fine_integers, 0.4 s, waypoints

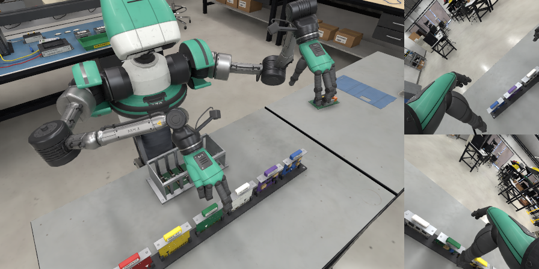R 572 8 209, 7 1 -100, 98 20 7, 96, tips 15 -12 123, 23 106 124, 6 106 125, -10 40 66, -22 39 60. L 480 361 366, 0 0 -100, -100 0 0, 96, tips 15 12 123, 21 -106 124, 4 -106 125, -13 -107 122, -28 -104 102. Camera 911 -172 773, -67 31 -68, 43 90 -2
57225,821,20911,19538,23985,730,9600,1510,-1226,12300,2328,10557,12428,615,10630,12534,-976,4044,6627,-2170,3917,6005,47959,36056,36563,22200,-22223,-9,9600,1503,1199,12308,2112,-10566,12423,398,-10620,12530,-1256,-10691,12154,-2813,-10438,10221

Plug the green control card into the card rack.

56403,453,20398,20335,23881,41,9600,1492,-1200,12307,2312,10562,12425,593,10631,12533,-975,4063,6651,-2130,3985,6079,47965,36045,36557,22201,-22224,-14,9600,1503,1199,12308,2112,-10566,12423,398,-10620,12530,-1256,-10691,12154,-2813,-10438,10221
